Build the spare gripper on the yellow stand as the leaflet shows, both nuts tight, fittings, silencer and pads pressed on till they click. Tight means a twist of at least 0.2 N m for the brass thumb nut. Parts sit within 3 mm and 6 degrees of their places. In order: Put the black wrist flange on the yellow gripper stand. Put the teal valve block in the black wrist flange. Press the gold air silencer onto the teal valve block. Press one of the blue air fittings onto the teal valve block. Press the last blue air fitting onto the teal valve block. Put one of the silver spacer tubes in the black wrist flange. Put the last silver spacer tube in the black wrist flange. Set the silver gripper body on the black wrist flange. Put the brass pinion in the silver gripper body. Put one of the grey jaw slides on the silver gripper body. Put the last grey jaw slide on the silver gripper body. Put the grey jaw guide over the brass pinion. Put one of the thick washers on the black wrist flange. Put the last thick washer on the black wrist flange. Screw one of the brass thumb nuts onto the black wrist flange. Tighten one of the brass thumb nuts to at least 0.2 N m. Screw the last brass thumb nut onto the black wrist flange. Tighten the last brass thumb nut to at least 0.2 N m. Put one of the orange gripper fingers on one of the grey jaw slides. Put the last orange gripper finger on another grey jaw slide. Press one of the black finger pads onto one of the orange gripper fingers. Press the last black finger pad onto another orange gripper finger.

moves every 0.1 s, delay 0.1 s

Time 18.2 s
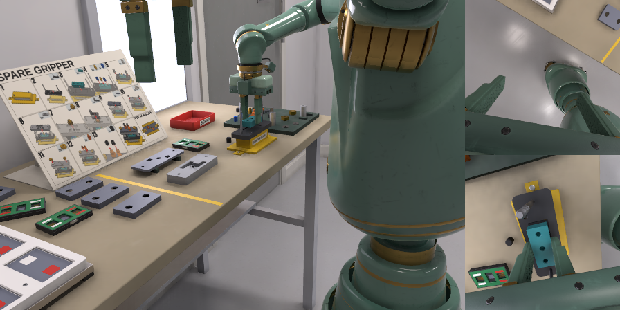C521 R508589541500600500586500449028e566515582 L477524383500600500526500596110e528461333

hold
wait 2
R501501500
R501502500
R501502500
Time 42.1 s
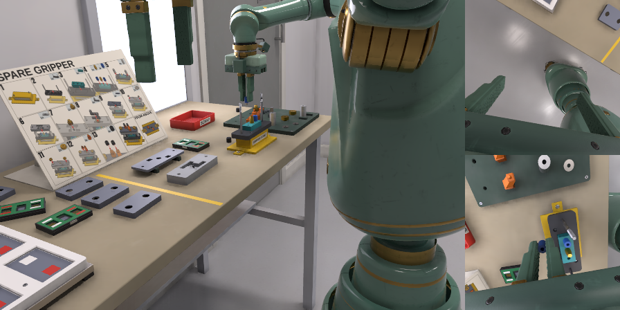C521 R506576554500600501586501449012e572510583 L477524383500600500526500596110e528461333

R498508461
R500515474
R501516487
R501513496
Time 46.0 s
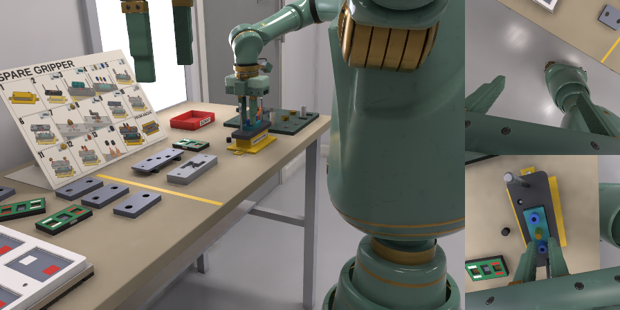C521 R506587537500600500586500449018e560514581 L477524383500600500526500596110e528461333

R502468506
R506459512
R512460522
R519467533
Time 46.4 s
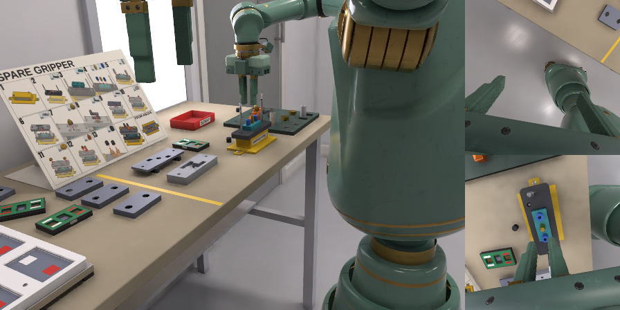C521 R507572541500600500586500449018e565510582 L477524383500600500526500596110e528461333

R523477540
R525487544501500500515
R525500545
R523511543
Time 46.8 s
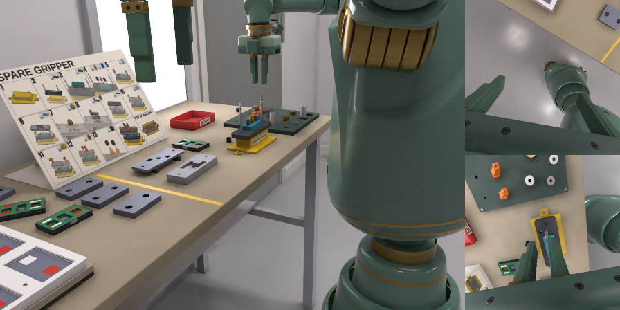C521 R518564561499600500586501449033e588512582 L477524383500600500526500596110e528461333

R522522539
R520530534
R515536525
R510537517
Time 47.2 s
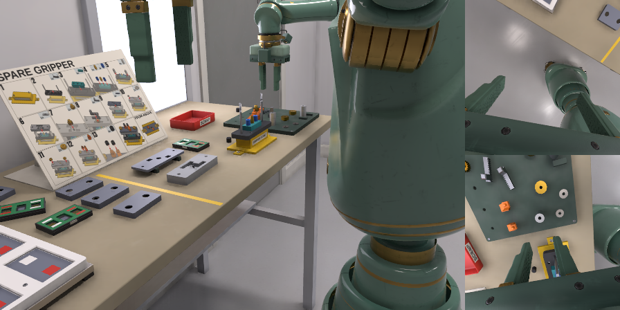C521 R525574575499600500586501449033e597516581 L477524383500600500526500596110e529461333

R505530509
R501520503
R500510500500500500500
hold
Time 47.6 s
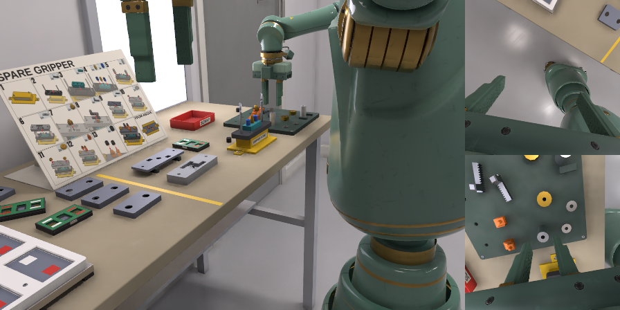C521 R526586578500600500586500449033e598516580 L477524383500600500526500596110e529461333

hold
hold
R500507500
R501516500
R501519500
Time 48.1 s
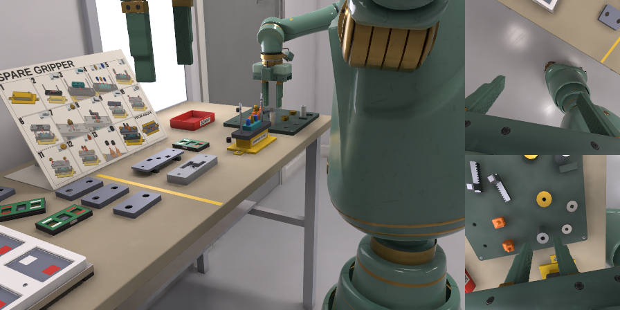C521 R526589578500600500586500449033e597516580 L477524383500600500526500596110e528461333

R501517501
R501512501
R501508500
R501503500
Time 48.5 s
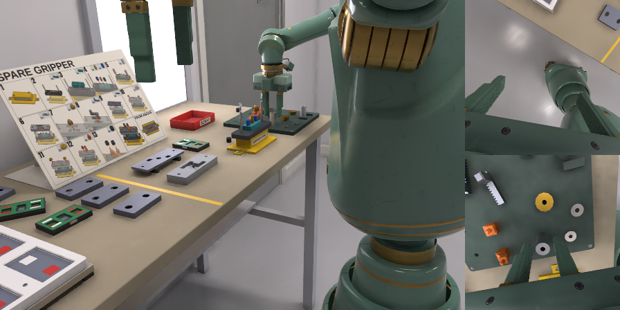C521 R527596578500600500586500449033e595517581 L477524383500600500526500596110e528461333

hold
hold
R500500500500500500478
hold
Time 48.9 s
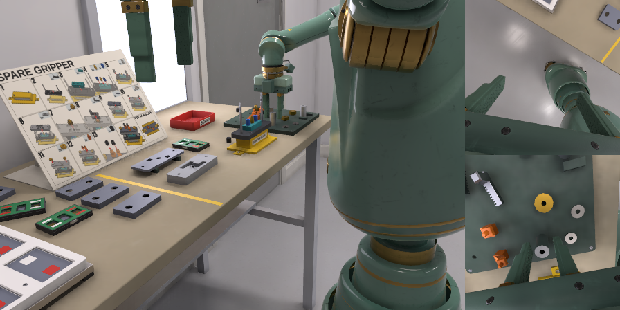C521 R527596578500600500586500449033e596517581 L477524383500600500526500596110e529461333

hold
hold
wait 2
R501490499
R500478497
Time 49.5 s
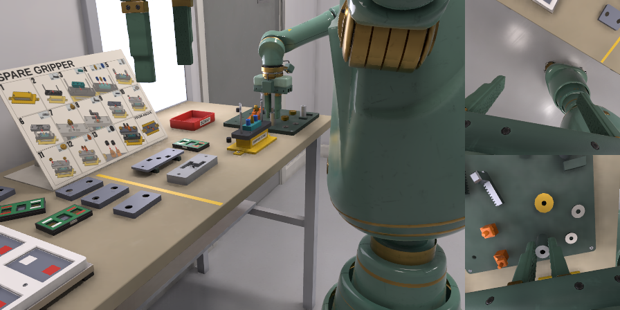C521 R527595578500600500586500449019e596517581 L477524383500600500526500596110e528461333

R497465492
R493455487
R489451481
R486453475
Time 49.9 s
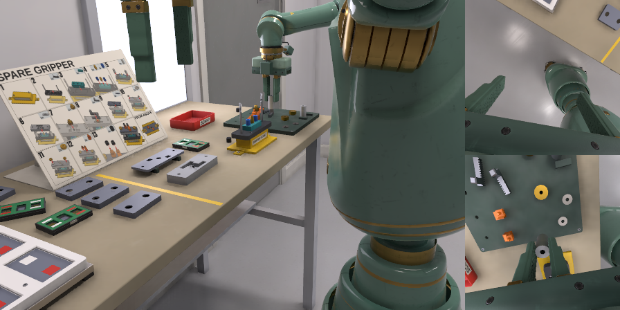C521 R524576573499600500586501449019e597515581 L477524383500600500526500596110e528461333

R485457470
R484462467
R486471469e475488504 Le500500500
R489482474
